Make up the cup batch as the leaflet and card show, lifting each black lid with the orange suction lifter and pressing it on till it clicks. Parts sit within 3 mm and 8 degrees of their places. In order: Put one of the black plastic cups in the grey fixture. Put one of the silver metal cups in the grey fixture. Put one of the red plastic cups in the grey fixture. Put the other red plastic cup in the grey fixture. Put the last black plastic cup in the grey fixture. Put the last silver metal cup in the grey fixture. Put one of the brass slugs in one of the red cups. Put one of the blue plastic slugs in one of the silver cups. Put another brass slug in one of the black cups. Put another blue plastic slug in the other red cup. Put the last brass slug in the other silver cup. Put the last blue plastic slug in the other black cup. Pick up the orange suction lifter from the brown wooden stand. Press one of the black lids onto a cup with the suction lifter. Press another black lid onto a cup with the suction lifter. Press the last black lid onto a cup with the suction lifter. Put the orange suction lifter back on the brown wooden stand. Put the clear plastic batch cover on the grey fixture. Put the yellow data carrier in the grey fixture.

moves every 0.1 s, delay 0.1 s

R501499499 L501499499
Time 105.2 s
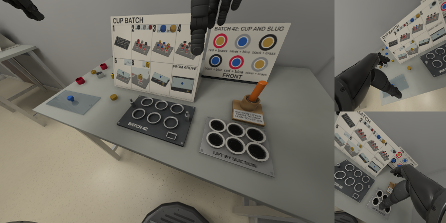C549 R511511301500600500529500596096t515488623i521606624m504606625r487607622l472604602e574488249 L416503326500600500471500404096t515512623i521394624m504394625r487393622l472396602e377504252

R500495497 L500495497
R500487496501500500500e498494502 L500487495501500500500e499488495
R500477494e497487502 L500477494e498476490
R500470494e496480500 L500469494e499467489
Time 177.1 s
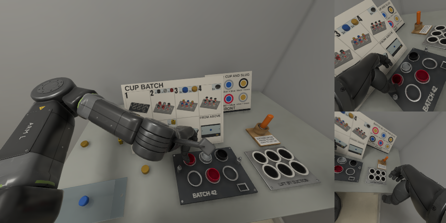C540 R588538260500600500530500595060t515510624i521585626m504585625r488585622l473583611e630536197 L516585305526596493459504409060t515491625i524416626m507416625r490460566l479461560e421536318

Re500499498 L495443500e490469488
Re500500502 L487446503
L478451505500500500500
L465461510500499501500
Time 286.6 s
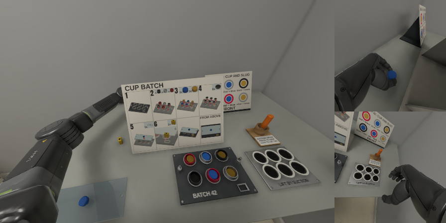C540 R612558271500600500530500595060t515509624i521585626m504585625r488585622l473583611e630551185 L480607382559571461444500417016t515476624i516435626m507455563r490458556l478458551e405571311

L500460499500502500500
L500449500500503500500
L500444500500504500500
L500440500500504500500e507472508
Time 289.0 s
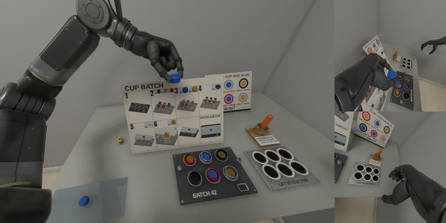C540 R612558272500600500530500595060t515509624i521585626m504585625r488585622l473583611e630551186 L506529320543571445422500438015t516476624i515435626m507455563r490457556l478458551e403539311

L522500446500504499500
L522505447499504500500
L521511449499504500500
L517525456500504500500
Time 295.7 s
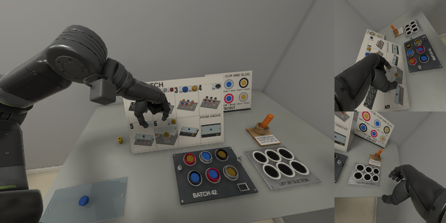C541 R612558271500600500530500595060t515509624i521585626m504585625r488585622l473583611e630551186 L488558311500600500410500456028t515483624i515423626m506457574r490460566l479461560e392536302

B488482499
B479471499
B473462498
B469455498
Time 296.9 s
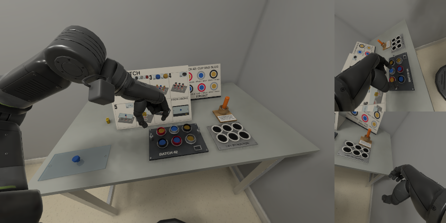C540 R611558272500600501530499595060t515509624i521585626m504585625r488585622l473583611e629550188 L487558311500600501410500456028t515483624i515423626m506457574r490460566l479461560e390537303

hold
hold
L502498497
hold
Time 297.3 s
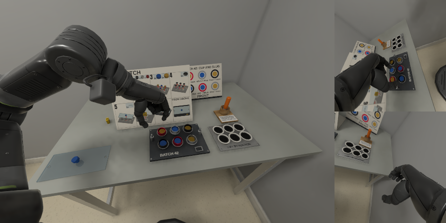C541 R612558271500600500530500595060t515509624i521585626m504585625r488585622l473583611e630551186 L488558311500600500410500456028t515483624i515423626m506457574r490460566l479461560e392536302

hold
hold
hold
Rt500496501i501504501m500502500r500496499
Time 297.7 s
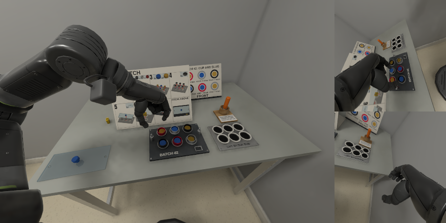C541 R612558271500600500530500595060t515509624i521585626m504585625r488585622l473583611e630551186 L488558311500600500410500456028t515483624i515423626m506457574r490460566l479461560e392536302

Rt500489501i501512501m501509501r500481492l501490499
Rt500484500i502514500m502516501r501460472l505464487
Rt501488499i502512498m502517499r502463455l506455464
Rt500489498i501507499m501512499r501479456l503472453
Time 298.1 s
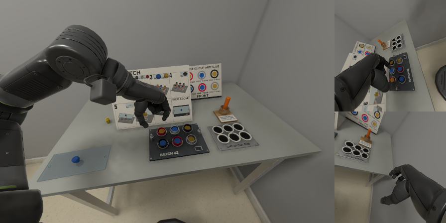C541 R612558271500600500530500595087t515496625i523598626m505597627r489552603l477556604e630551186 L488558311500600500410500456028t515483624i515423626m506457574r490460566l479461560e392536302

Ri501504499r501494477l500493467
Ri500502500r501499494l500502484
Ri500502500r501500498l500501496
R499499502t500504501i500494501m500496500r500501496l501500497 L499497500
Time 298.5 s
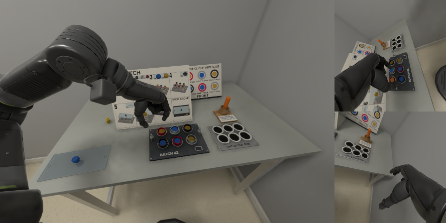C541 R612558271500600500530500595096t515488623i524604625m506606626r490540570l478539562e630551186 L488558311500600500410500456028t515483624i515423626m506457574r490460566l479461560e392536302

R497500508t500510502i500489501m500490500 L499491500500499500500
R493501517t500514501i500490500m500489500 L499483500
R490503527500501500500t500513501m500489500 L499474500500498500500
R487504537t500510500i500493499m500488500 L496466503500497500500
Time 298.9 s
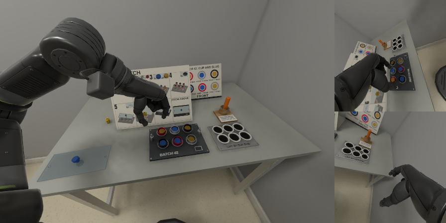C540 R611558276500600500530500595079t515500625i523592626m506595625r490540566l479539560e631548191 L488553311500600500411500455028t515483624i515423626m506457574r490460566l479461560e393534303

R483505546500501500500t500511500i500490500m500488500 L490458508500496500500
R481505551500502500500t500505500i500495500m500494500 L482458515500495500500
R481506552t500504500r500500499l500500499 L473465522500495500500
R480505553t500498500i501500500m500499500r500499500l500501500e495483549 L465476528500495500500e488501490
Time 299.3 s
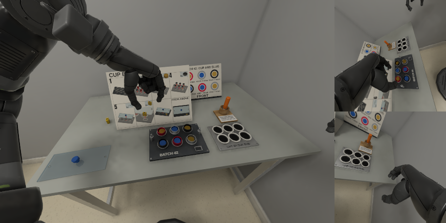C541 R604561295500600499532501595059t515510625i523584626m506584626r490540566l479539560e632541210 L483538315500600500414500449028t515483624i515423626m506457574r490460566l479461560e394529302

R480505552501502500500t500502500i500496500m500497500l500501500e492484548 L461487531500496500500e485505488
R481505552t500503500r500500501l500500501 L459494533500496500500e484509488
R481506552 L459500533500495500500e485511489
R482505552501501499500m500497500r500501500l500499500 L462503531500495500500
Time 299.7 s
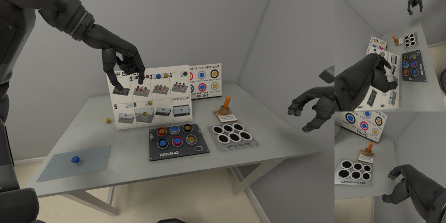C541 R597563316499600499534501594054t515512625i523581626m506581626r490540566l479539560e628535230 L468533328500600500417500444028t515483624i515423626m506457574r490460566l479461560e388532297

R482504552501502499500t500499500m500499500 L468506526500496500500
R482505551501502500500t500500499 L476509519501497500500
R482506552501502500500 L485510510501498501500
R482506551t500501500 L493508504
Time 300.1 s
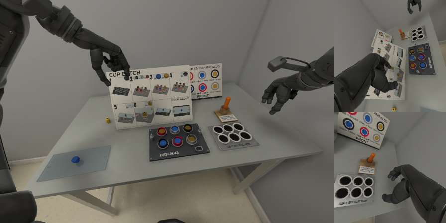C541 R590566337500600499536501593052t515513624i523581626m506580626r490541566l478539560e619533249 L456536338501600500420500440028t515483624i515423626m506457574r490460566l479461560e384537294

R483505551501501500500 L498504500500499500500
R483505551501502500500 L500501499
R483507550
R484510546
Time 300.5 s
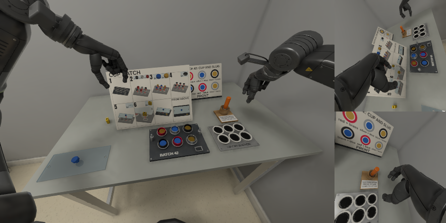C541 R583569359499600499538501593052t515513625i523581626m506580626r490541566l478539560e604534267 L455538339500600500421500439028t515483624i515423626m506457574r490460566l479461560e383538293

R488514538501501500500
R492516527
R497515514
R500512505
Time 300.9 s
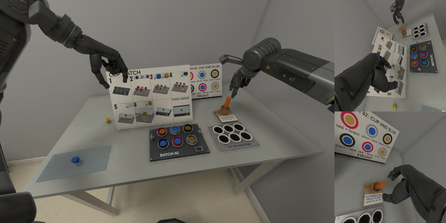C541 R578575373499600499539501592052t515513625i523581626m506580626r490541566l478539560e593537276 L455538339500600499421500439028t515483624i515423626m506457574r490460566l479461560e383537293

R501507500501501500500
R501503499
hold
hold
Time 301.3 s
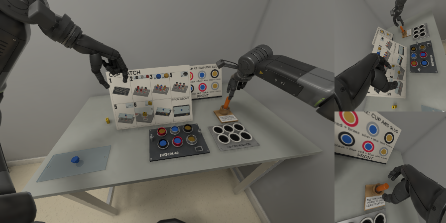C541 R578578374499600500539500592052t515513625i523581626m506580626r490541566l478539560e593538276 L455538339500600500421500439028t515483624i515423626m506457574r490460566l479461560e383537293

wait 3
R502498498 L502498498
hold
L502498498
hold
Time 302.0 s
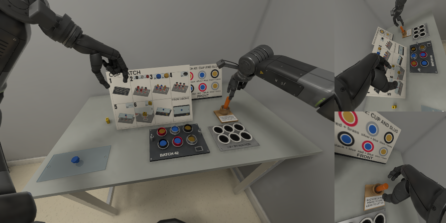C541 R578578374500600500539500592052t515513625i523581626m506580626r490541566l478539560e593538276 L455538339500600499421500439028t515483624i515423626m506457574r490460566l479461560e383537293

R500499498
hold
R501501499t500504500i500496500m500495500
R501505500t500505500i500495500
R501512501501500499500i500495500m500495500
R501518501t500505500i500494500m500494500
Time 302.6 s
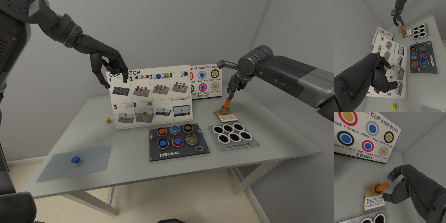C541 R578580374500600500539500592044t515517625i523577626m506576626r490541566l478539560e594540276 L455538339500600500421500439028t515483624i515423626m506457574r490460566l479461560e383537293

R502523500i500494500m500495500
R501526499t500504500i500494500m500494500
R501526499t499505500i500494500m500494500
R500522499t499505500i500494500m500494500
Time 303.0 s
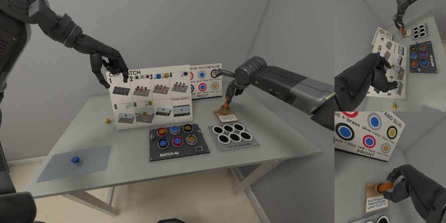C541 R579589375500600501539499592032t516522625i523570626m506569626r490541566l478539560e595544276 L455538339500600500421500439028t515483624i515423626m506457574r490460566l479461560e383537293

R500515499t500505500i500494500m500494500
Rt500506500i500494500m500494500
R501501499t500506500i500494500m500494500
Rt500506500i500494500m500494500
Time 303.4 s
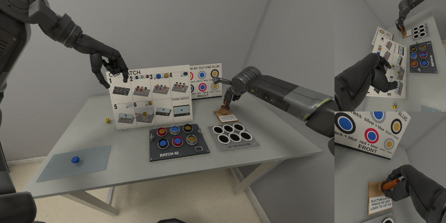C541 R579595375500600500539499592018t515528625i523562626m506561626r490541566l478539560e595546276 L455538338500600500421500439028t515483624i515423626m506457574r490460566l479461560e383537293

Rt500501499i500493499m500499499
Rt501509497i500496498m500496497
Rt502518494i499494497m500493496r500500497l501501498
Rt502522493i498493497m500491496
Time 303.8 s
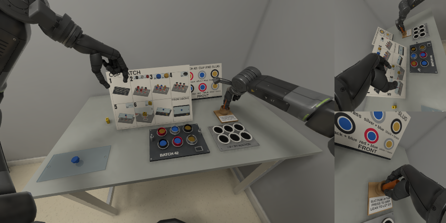C541 R579595375500600501539499592015t515529624i524559626m506559625r490541566l478539560e595546276 L455538338500600500421500439028t515483624i515423626m506457574r490460566l479461560e383537293

Rt501518495m500492497r500500497l501501497
Rr500500497
Rl501500498
Rt501518495m499491496r500500497l500500498
